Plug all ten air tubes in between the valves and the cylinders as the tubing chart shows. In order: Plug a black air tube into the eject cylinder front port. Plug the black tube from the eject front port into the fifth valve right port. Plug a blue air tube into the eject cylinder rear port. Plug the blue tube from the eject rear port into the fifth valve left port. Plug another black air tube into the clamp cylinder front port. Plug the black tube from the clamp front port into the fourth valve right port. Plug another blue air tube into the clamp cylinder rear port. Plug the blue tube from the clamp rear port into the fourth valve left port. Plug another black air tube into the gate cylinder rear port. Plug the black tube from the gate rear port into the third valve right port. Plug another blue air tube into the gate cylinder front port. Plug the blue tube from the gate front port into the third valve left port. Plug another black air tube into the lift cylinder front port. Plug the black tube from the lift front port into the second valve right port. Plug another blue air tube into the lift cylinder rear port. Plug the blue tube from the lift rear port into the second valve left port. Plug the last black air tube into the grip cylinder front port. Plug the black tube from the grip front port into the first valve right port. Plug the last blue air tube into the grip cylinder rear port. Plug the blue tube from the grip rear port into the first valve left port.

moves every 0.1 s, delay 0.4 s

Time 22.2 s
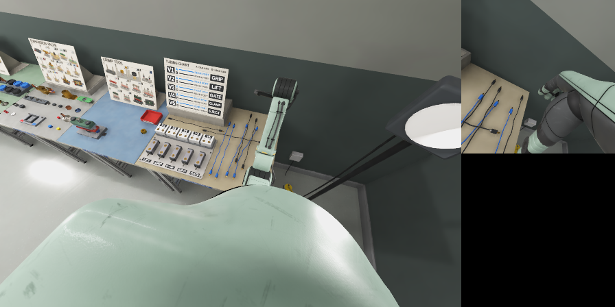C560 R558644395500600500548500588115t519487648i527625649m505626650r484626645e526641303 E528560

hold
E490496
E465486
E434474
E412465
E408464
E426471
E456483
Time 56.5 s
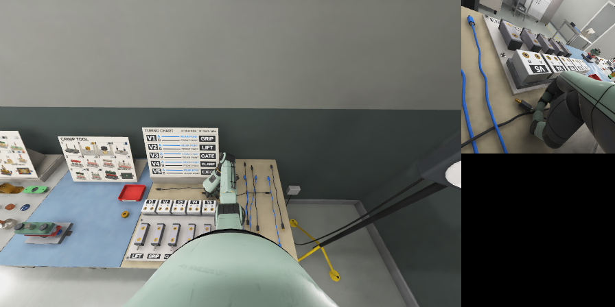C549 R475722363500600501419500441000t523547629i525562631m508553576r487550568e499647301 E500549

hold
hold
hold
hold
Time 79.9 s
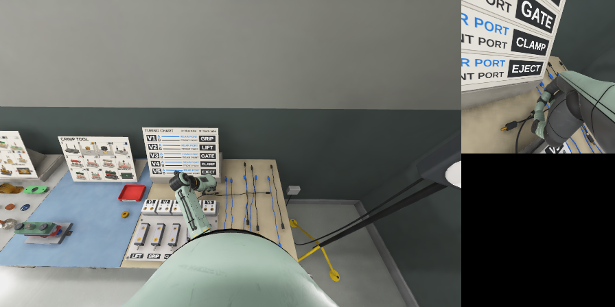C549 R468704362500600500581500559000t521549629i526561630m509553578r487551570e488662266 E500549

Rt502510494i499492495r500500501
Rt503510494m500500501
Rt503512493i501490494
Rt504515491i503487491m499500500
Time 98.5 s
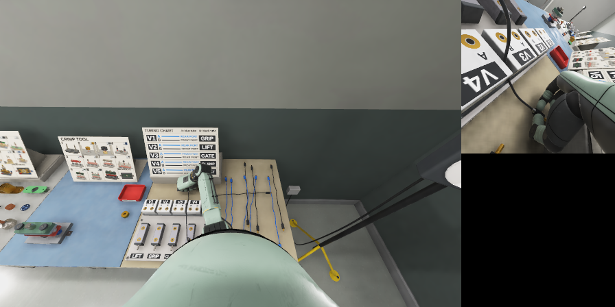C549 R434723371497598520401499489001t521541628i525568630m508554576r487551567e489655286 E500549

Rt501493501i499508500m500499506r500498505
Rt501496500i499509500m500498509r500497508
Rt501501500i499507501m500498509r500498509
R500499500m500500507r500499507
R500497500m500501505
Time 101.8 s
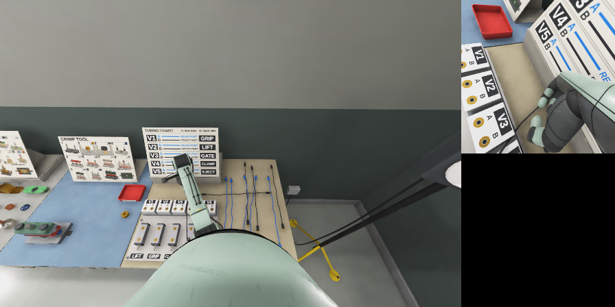C549 R436702360515592464453538579010t522536629i523577631m508553589r487549580e482655283 E500549

R500497497502517498500
R501496497502518498500
R500497498502518498500
R500498499502517498500
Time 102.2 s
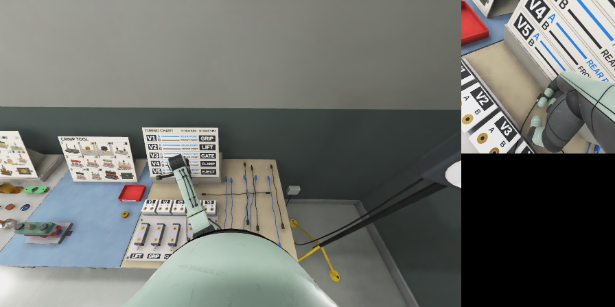C549 R436700360508592461478540589010t522536629i523577631m508553589r487549580e481656282 E500549

R500500499502517497500
R500501499501518497500
R500502499501518497500
R500503500502517497500
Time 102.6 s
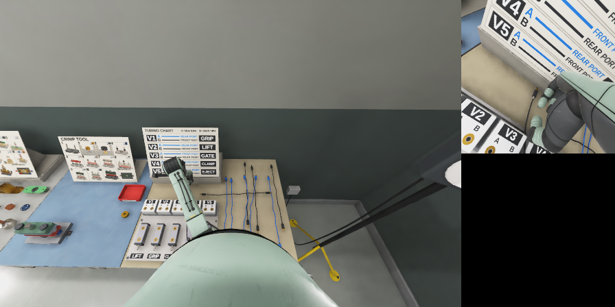C549 R436699359500593463505537593010t522536629i523577631m508553589r487549580e480657280 E500549

R500503500503517497500
R501504500503517497500
R501504500503517496500
R500504500504517496500
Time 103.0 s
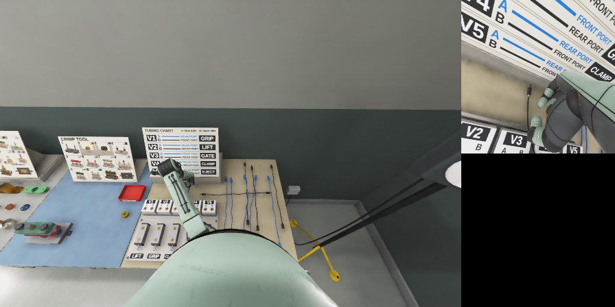C549 R435700358494594466532534588010t522536629i523577631m508553589r487549580e478656279 E500549

R500504500505517496500
R500504500505517496500
R500504501505516496500
R500504501506516495500
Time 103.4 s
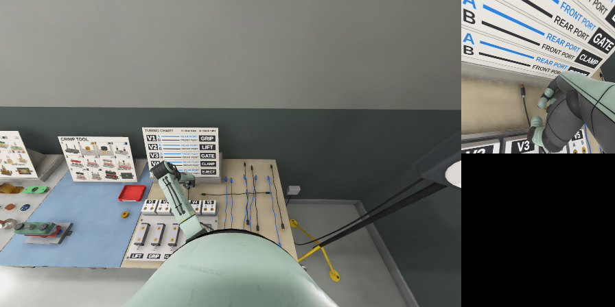C549 R435701359490596473556527578010t522536629i523577631m508553589r487549580e476656279 E500549

R499504500506516494500
R499504500506515494500
R499506500507514495500
R500510500506512495500
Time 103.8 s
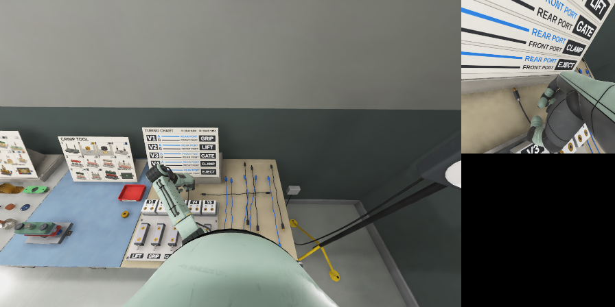C549 R436703360491598484576518563010t522536629i523577631m508553589r487549580e473655279 E500549

R501515499504509496500
R500518500503505497500
R500516501502502499500
R500512500
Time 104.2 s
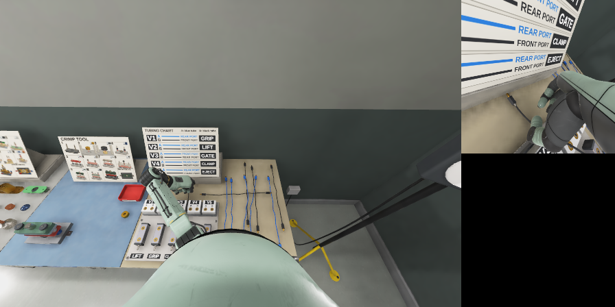C549 R436706360497600495589505544010t522536629i523577631m508553589r487549580e469653280 E500549

R500508499500500500500
R500503500
hold
hold
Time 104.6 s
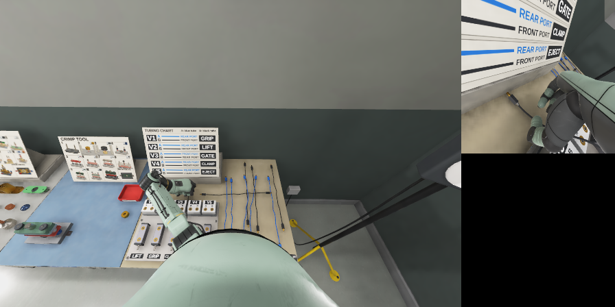C549 R436713360500600499592500538010t522536629i523577631m508553589r487549580e467652281 E500549

hold
R501502501503502501500
R501504503507505502500
R500506506511507502500
R499507508514509503500
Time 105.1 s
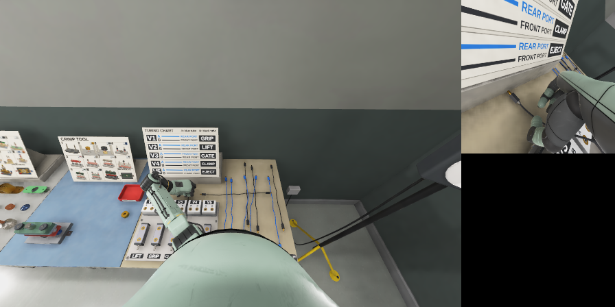C549 R436715360500600499592500538010t522536629i523577631m508553589r487549580e466652281 E500549

R500508508514510504500
R500509508514510504500
R501510508513509504500
R501510507511507504500
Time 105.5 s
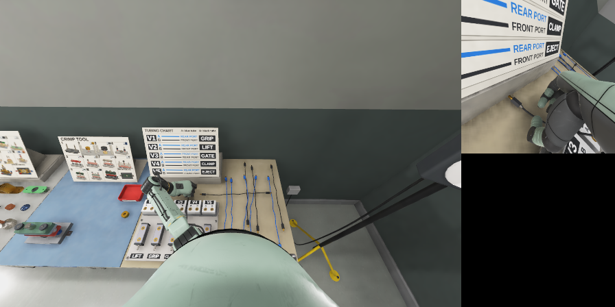C549 R436717363498599512595498530010t522536629i523577631m508553589r487549580e467653280 E500549

R500510504507504502500
R500509501
R500507500
R500505500
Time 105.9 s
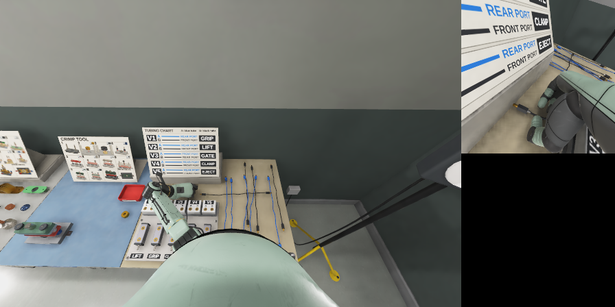C549 R436721367495594532599500516010t522536629i523577631m508553589r487549580e467653278 E500549

hold
R500502500t500499500i500499500
R500502500500500500500t500502499i501496499m500500499r500500499
Rt500504498i501494497m500500496r500500496
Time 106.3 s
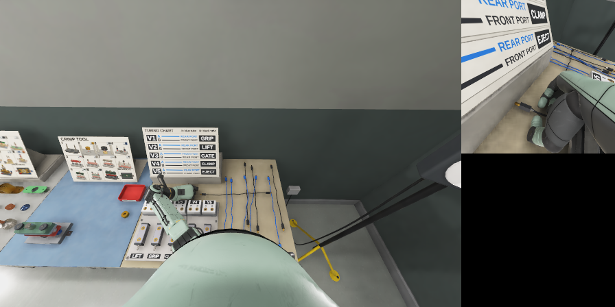C549 R436724368495593537599500513010t522536629i523577631m508553589r487549580e466653279 E500549

Rt501508497i502491496
Rt501515494i502486493m500500496r500500496
R500500501t502519492i503483492m500500496r500500497
Rt502516493m500500496r500500497
Ri502488495m500500496r500500497
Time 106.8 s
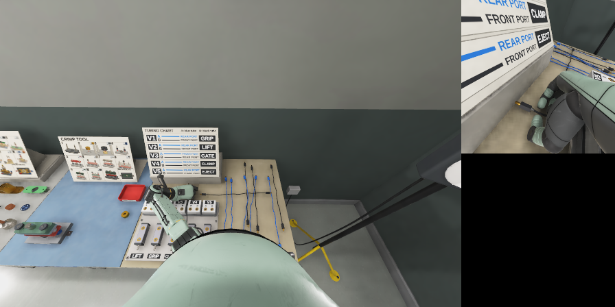C549 R436724368495593537599500513006t523538627i524573629m508553588r487549578e466653279 E500549

Rt500511495i500490496m500500496r500501497
R500500501t501514493i501487494r500501497
Rt502517490i503484491m500500497r500501497
Rm500501497r500501497
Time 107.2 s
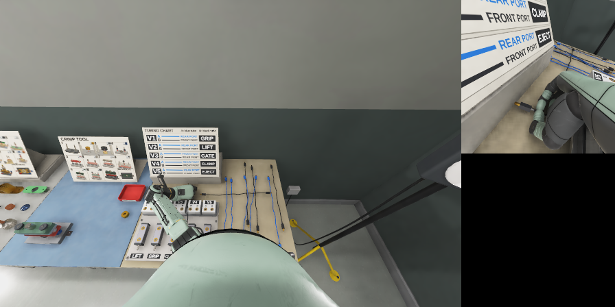C549 R436725369495593537599500513000t524547625i527565626m508553582r487549574e466653279 E500549

Rt502515492i503487493
Rt501511494i502490495m500501498r500501498
Rt501509496i502492497r500501498
Rt501510495i502491496r499502499
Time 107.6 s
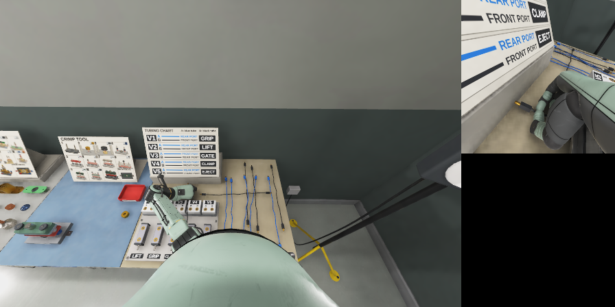C549 R436725369495593537599500513000t523548627i525564628m508553578r487550570e466653279 E500549

Rt501513493i501489494
Rt501516491i501486492
Rt501519489i501484490
R500499500i499487492
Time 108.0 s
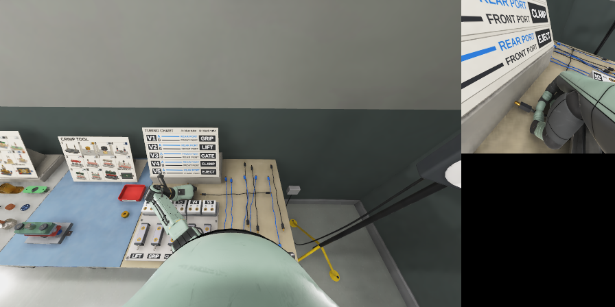C549 R436724369495593537599500513000t523547628i526564629m508554575r487551567e466653279 E500549

R500497497t504518489i502485490
R500492494
R500486492t504514493i502488493m500501499r500500499
R500479490t504511495i502491495
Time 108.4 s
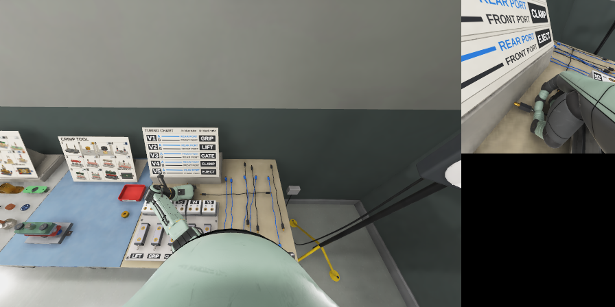C549 R435724369495593537599500514000t522549628i527561629m508554575r486552567e466653279 E500549

R500473489i502490495
R500473491t504513493i502488493m500500501r500500501
R500475494t504516491i503486491m500499501
R500481497t505518489i504484489
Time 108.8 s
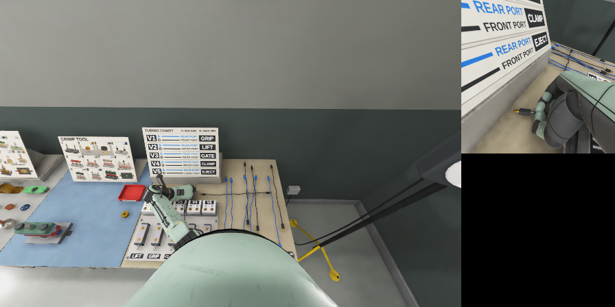C549 R436721366495593537599500513000t520549628i526561629m508554575r486553567e468654276 E500549

R500488500t505515492i503487492r500499501
Rt505516491i503486491m500500502
Rr501499502
R500500500m500500502
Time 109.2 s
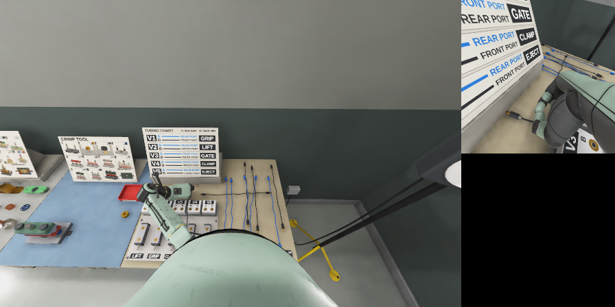C549 R435709362495593537599500514000t520550628i525561630m508555575r486552567e470656273 E500549

Rm500499502
Rr500499501
hold
hold
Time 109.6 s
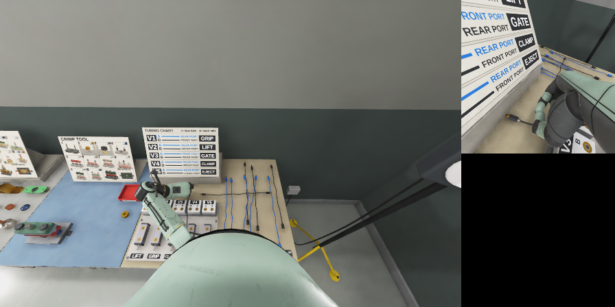C549 R436706362495593537599500514000t520550628i525561630m508554577r486551568e470656273 E500549

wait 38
R501504502t504514492i502488492m500500501r500500501
R500509505t503505496i501496496m500500502r500499504
R500513509500499500500t502493499i498509499m499500507r500499507
R501516510t502487501i498515501m499500507r500499507
R500515509500499500500i498513502m500500508r500499506
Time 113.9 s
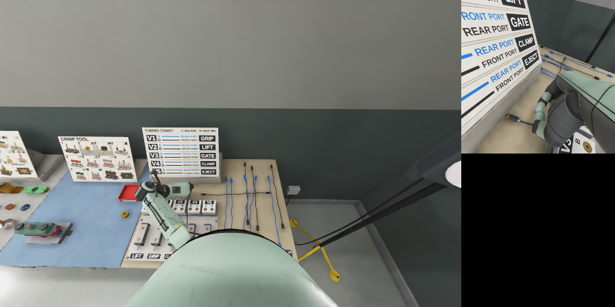C549 R435706362495593537599500513000t520550628i526561630m509553578r487550570e470656273 E500549

R499511506t500492501m500499504
R500505503m500500503
hold
hold
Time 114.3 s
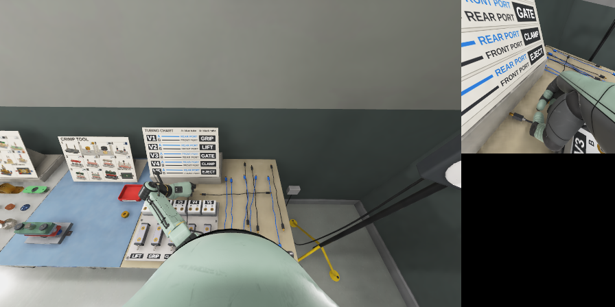C549 R436713366495593536599500514002t522542628i524572630m508553585r487549577e469655275 E500549

hold
R499505501
R499511502501499500500
R499515503
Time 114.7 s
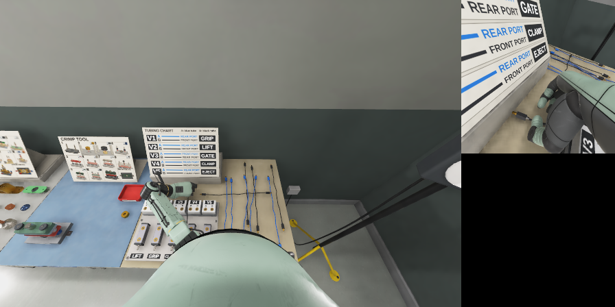C549 R436715367495593537599500515009t522537628i524576631m508553589r487548579e468654276 E500549

R499517503500499501500
R499514502500499501500
R500511501
R500507500
